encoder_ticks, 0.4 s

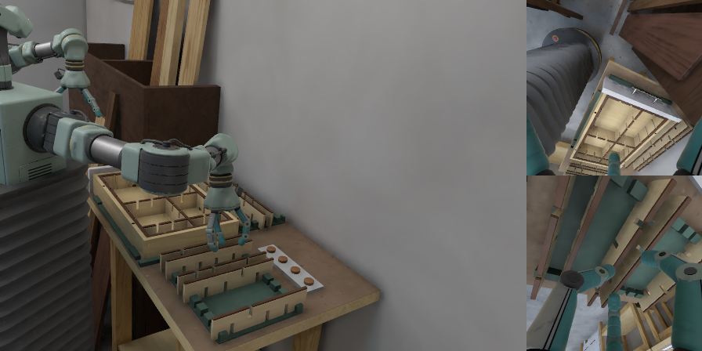R joints 73 109 -81 123 -135 111 -82, 204 -584 109, -12 -21 -97, -48 -85 24, 49, tips 0 -8 146, 39 23 146, -39 22 146. L joints 99 39 -73 113 -126 137 53, 422 169 266, 0 0 -100, 89 45 0, 142, tips 0 109 127, 95 -55 129, -95 -55 129. Torso joints 393. Base. Camera -713 -1085 715, 85 38 -37, 44 -89 11
2883,3287,1123,3444,511,3305,1120,49,0,-8,146,39,23,146,-39,22,146,3178,2489,1219,3337,619,3610,2650,142,0,109,127,95,-55,129,-95,-55,129,393,0,0,2048

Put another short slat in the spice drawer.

2907,3305,1046,3408,512,3233,1109,49,0,-8,146,39,22,146,-39,22,146,3175,2490,1219,3338,617,3607,2651,142,0,109,127,96,-55,128,-96,-55,128,395,0,0,2048
